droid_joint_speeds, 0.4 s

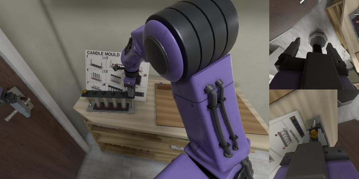R joints 156 -13 -14 105 39 -65 137, 489 -278 991, 0 1 -100, -64 77 0, 27. L joints 158 14 23 90 5 -90 49, 512 186 1106, 0 0 -100, 0 -100 0, 94. Torso joints 705. Base. Head -34 43. Camera 119 -46 1426, 60 -41 -69, -56 -83 0

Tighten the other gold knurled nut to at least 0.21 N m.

[0.00, -0.01, 0.00, 0.00, 0.00, -0.01, 0.02, 0.55, 0.00, 0.00, 0.00, 0.00, 0.00, 0.00, 0.00, 0.00, 0.000, 0.000, 0.000, 0.000, 0.00, 0.00]
